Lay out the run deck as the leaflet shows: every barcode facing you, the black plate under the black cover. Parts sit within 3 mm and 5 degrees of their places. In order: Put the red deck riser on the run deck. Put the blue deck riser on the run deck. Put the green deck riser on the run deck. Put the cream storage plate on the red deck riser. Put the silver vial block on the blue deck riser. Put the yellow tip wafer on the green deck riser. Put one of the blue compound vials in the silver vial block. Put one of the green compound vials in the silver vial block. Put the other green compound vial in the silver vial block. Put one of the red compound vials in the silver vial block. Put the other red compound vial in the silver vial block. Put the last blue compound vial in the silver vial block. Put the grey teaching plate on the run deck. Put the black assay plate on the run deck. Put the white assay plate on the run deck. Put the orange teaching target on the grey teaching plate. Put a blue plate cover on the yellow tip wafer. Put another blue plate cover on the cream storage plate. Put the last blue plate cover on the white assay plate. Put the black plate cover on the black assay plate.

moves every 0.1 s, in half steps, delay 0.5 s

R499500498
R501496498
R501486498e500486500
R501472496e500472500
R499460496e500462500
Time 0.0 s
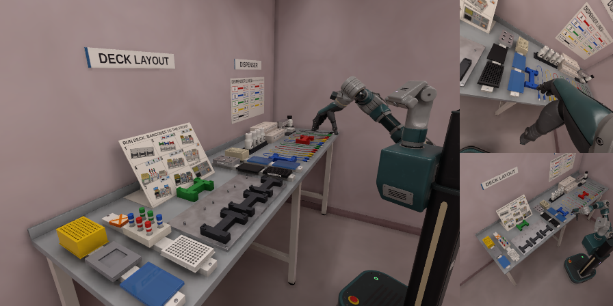C518 R608563521500600500443500582096t515488623i521606624m504606625r487607622l472604602e677537558

R499450496e499458498
R499450498e501458498
R501458498e500460500
R501462498e499462502
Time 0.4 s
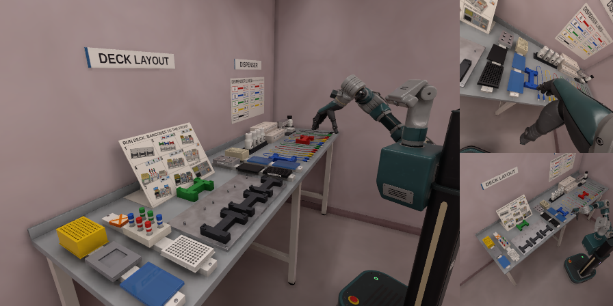C518 R608560521500600500443500583096t515488623i521606624m504606625r487607622l472604602e678534558

R499460498e499460502
R499460498e499460502
R499458496e500458500
R501458496e500460500
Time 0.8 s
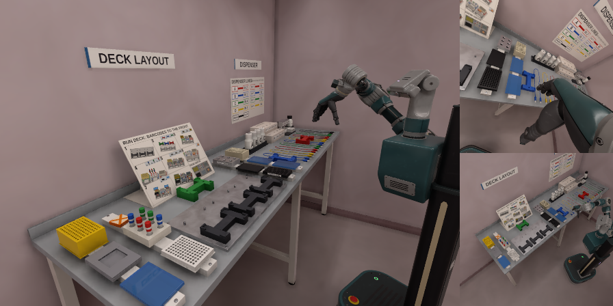C518 R608551521500600500443500582096t515488623i521606624m504606625r487607622l472604602e678527557

R501460496e500462500
R499462498e499464502
R499460498e499462502
R499464498e499462502
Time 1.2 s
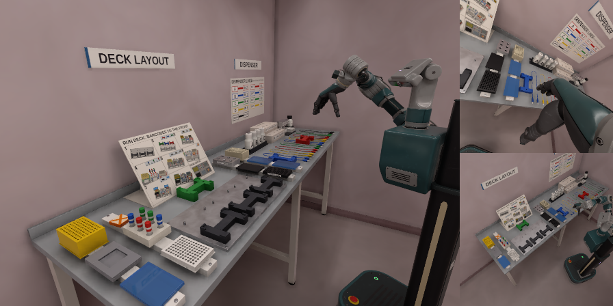C518 R608541521500600500443500582096t515488623i521606624m504606625r487607622l472604602e678516557

R501472496e499466504
R501484496e499480504
hold
R499500498
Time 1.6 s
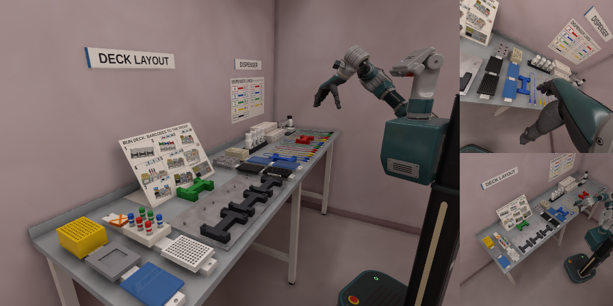C518 R608532521500600500443500582096t515488623i521606624m504606625r487607622l472604602e678507557

hold
hold
hold
B502499505
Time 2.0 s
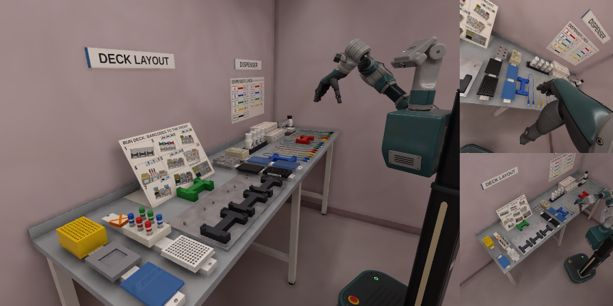C518 R608528521500600500443500582096t515488623i521606624m504606625r487607622l472604602e677502558

B508498517
B516496533
B524495548
B529494559
B533494566
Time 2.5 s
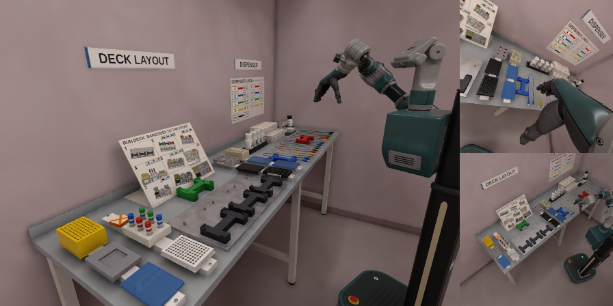C518 R608528521500600500443500582096t515488623i521606624m504606625r487607622l472604602e677503558

B534493569
B533494567
B529494560
B524495549
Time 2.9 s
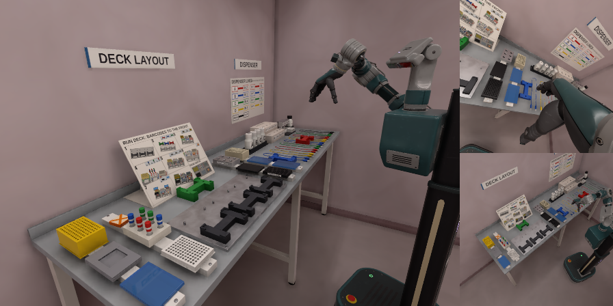C518 R601528519500600500436500577096t515488623i521606624m504606625r487607622l472604602e667503563

B517496536
B509498520
hold
hold
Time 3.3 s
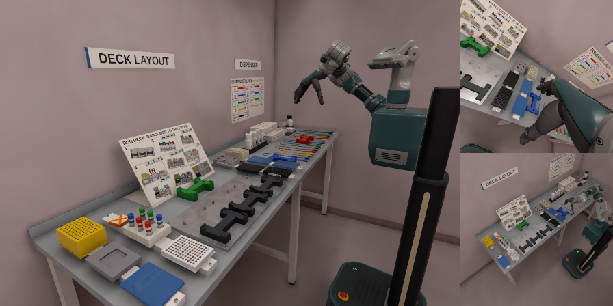C518 R584528516500600499422500563096t515488623i521606624m504606625r487607622l472604602e640503571

hold
hold
hold
hold
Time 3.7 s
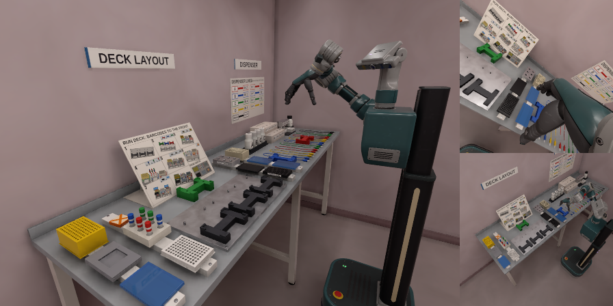C518 R575528511500600500415500553096t515488623i521606624m504606625r487607622l472604602e624502572

hold
hold
hold
Ri501500500r500494501l500499500
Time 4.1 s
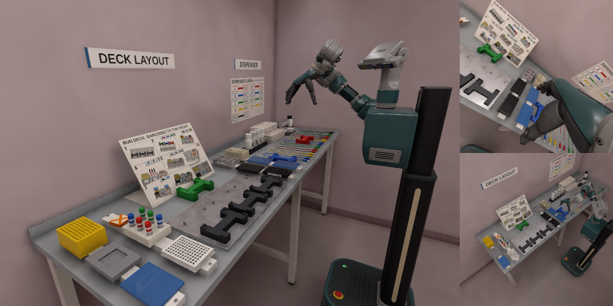C518 R576528511500600500415500553096t515488623i521606624m504606625r487607622l472604602e625503572

Ri502500500m501500500r500467498l502482507
Rm502500500r502439474l505451500
Rr502447453l507439474
Ri501500500r504472453l505458452
Rl503486463
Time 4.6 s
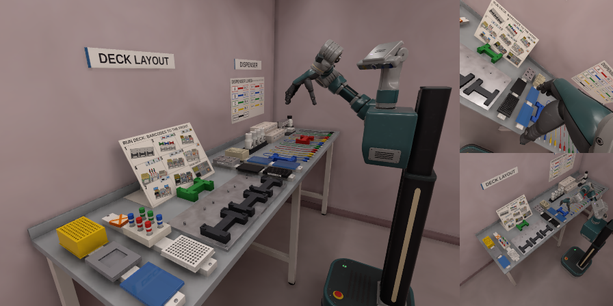C518 R575528511500600500415500553096t515488623i521606624m504606625r487606622l472604602e625503572

Rr500499492l500500482
Rr500500498l500501496
Rr500500498l500501497
R501502498498500499500r500500498
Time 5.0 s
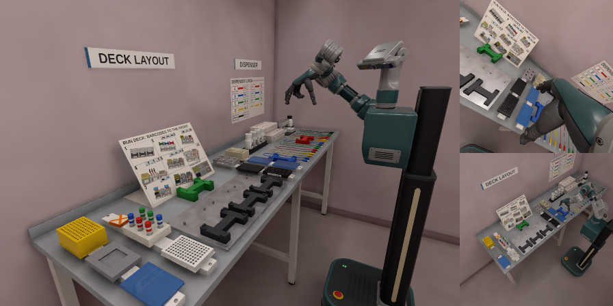C518 R575528511500600500415500553096t515488623i523605624m506606625r490541578l478538578e624503572

R499504498492502498500r500500498
R499504496486502498500l501500500
R499506496480502499500r500501499
R499508496474504497500r500501499
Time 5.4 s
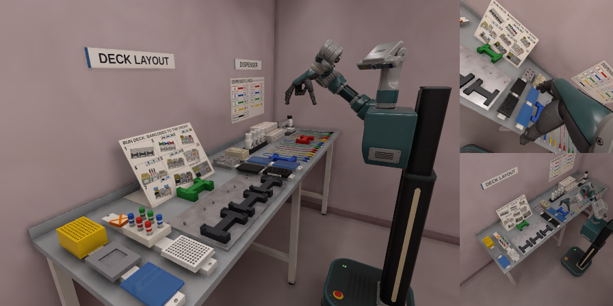C518 R575528511500600500415500553096t515488623i524605624m506606625r490539569l478539561e624503572

R497508495468506495500e502528530
R497508497462508494500e505534535
R499508498457510492500e506542539
R499506498451514489500e507548541
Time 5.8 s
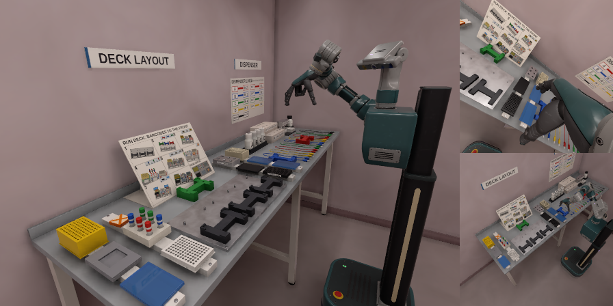C518 R575529511501600492416505554096t515488623i524605624m506606625r490539567l479539560e624504574

R496502499445516487500
R496498501440518486500
R496492507436522483500
R496488515431526479500e528570549
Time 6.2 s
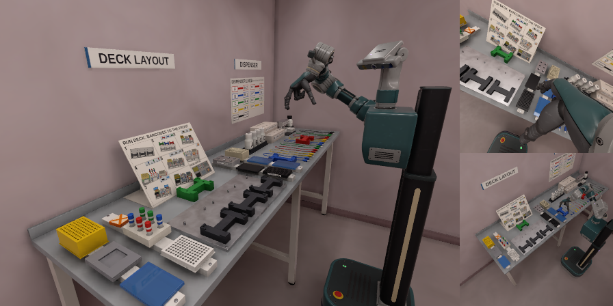C518 R574531509504594467419523555096t515488623i524605624m506606625r490540567l479539560e625510580

R494482523427528478500e534574549
R493478533424530473500e543580549
R490474545422534468500
R486472560418536465500
